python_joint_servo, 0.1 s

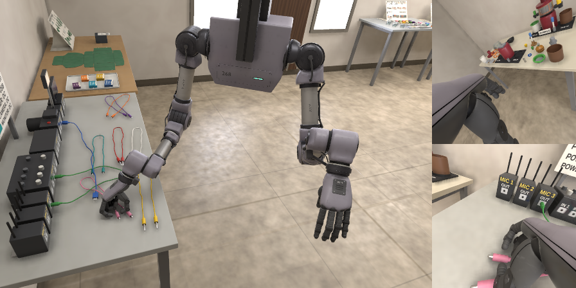R joints -2 7 87 -17 -54 75, 480 -368 2, 26 22 -94, 51 -86 -6, 13, tips 16 26 109, 23 66 110, 5 43 74, -11 40 66, -27 38 60. L joints 19 13 118 13 -99 6, 522 321 262, 0 0 -100, -100 0 0, 96, tips 15 12 123, 26 -106 124, 5 -106 125, -16 -106 122, -40 -102 103. Torso joints 587. Base. Camera 1154 135 897, -80 -17 -57, -24 97 6
right.servo_j([-0.040, 0.126, 1.525, -0.296, -0.947, 1.305])
right.gripper.move(0.013)
right.move_thumb(0.016, 0.026, 0.109)
right.move_index(0.023, 0.066, 0.110)
right.move_middle(0.005, 0.043, 0.074)
right.move_ring(-0.011, 0.040, 0.066)
right.move_little(-0.027, 0.038, 0.060)
left.servo_j([0.329, 0.228, 2.057, 0.219, -1.728, 0.107])
left.gripper.move(0.096)
left.move_thumb(0.015, 0.012, 0.123)
left.move_index(0.026, -0.106, 0.124)
left.move_middle(0.005, -0.106, 0.125)
left.move_ring(-0.016, -0.106, 0.122)
left.move_little(-0.040, -0.102, 0.103)
torso.move(0.587)
base.move(0.000, 0.000, 0.000)

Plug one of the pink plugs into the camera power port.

right.servo_j([-0.039, 0.126, 1.529, -0.296, -0.951, 1.303])
right.move_index(0.023, 0.066, 0.109)
right.move_middle(0.005, 0.044, 0.075)
right.move_ring(-0.011, 0.040, 0.067)
left.move_index(0.026, -0.105, 0.124)
